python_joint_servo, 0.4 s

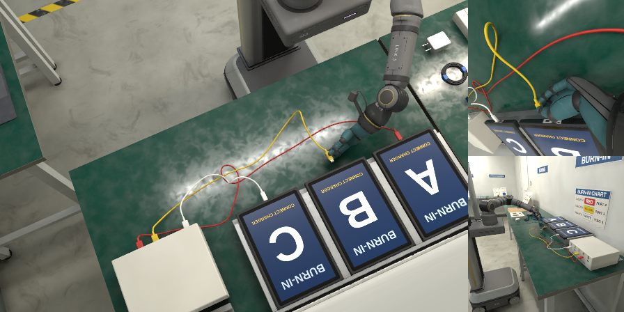R joints -49 82 -67 88 28 38 -108, 546 -144 831, 28 -96 -5, -5 4 -100, 1, tips 13 33 104, 20 48 105, 4 47 105. Torso joints 514. Base. Camera 875 -490 2081, -33 8 -94, 40 91 -7
arm.servo_j([-0.853, 1.434, -1.175, 1.530, 0.485, 0.666, -1.891])
arm.gripper.move(0.001)
arm.move_thumb(0.013, 0.033, 0.104)
arm.move_index(0.020, 0.048, 0.105)
arm.move_middle(0.004, 0.047, 0.105)
torso.move(0.514)
base.move(0.000, 0.000, 0.000)

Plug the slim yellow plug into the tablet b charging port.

arm.servo_j([-0.839, 1.449, -1.171, 1.496, 0.479, 0.680, -1.880])
arm.gripper.move(0.000)
arm.move_thumb(0.014, 0.043, 0.100)
arm.move_index(0.019, 0.042, 0.103)
arm.move_middle(0.005, 0.041, 0.102)
